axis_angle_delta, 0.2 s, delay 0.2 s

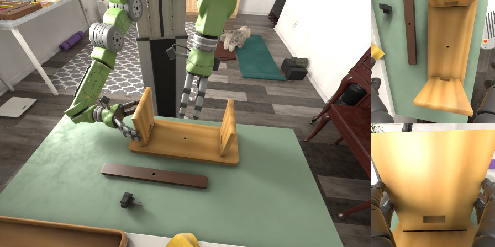R 425 -137 106, 34 94 1, 94 -34 0, 126, tips 18 -79 143, 18 80 143, -18 76 145, -18 -75 145. L 499 19 237, 15 -18 -97, -92 33 -20, 126, tips 18 93 134, 18 -93 134, -18 -93 134, -18 93 134. Base. Camera 881 -97 572, -65 17 -74, 21 98 4

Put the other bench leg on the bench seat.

right position: 0.0 -0.1 -0.2; thumb: 0.0 3.3 0.7; index: 0.0 -5.5 0.7; middle: 0.0 -5.5 0.6; ring: 0.0 6.0 0.4
left position: 0.0 0.0 0.0; thumb: 0.0 0.0 0.0; index: 0.0 0.0 0.0; middle: 0.0 -0.1 0.0; ring: 0.0 0.0 0.0
base: 0.0 0.0 0.0
